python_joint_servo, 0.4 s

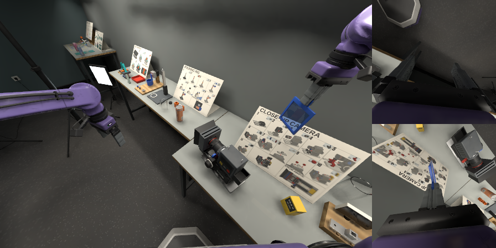R joints 162 51 27 77 -8 -126 52, 479 -448 1284, 0 3 -100, 2 100 3, 4. L joints 156 40 19 106 -26 -80 20, 480 299 1110, 0 0 -100, 50 87 0, 94. Torso joints 818. Base. Camera 131 -4 1536, 70 -3 -71, -4 -100 0
right.servo_j([2.833, 0.888, 0.467, 1.339, -0.139, -2.204, 0.907])
right.gripper.move(0.004)
left.servo_j([2.716, 0.697, 0.334, 1.856, -0.445, -1.391, 0.351])
left.gripper.move(0.094)
torso.move(0.818)
base.move(0.000, 0.000, 0.000)

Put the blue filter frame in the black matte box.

right.servo_j([2.628, 0.800, 0.749, 1.393, -0.164, -2.157, 0.468])
right.gripper.move(0.000)
left.servo_j([2.716, 0.696, 0.334, 1.857, -0.446, -1.390, 0.352])
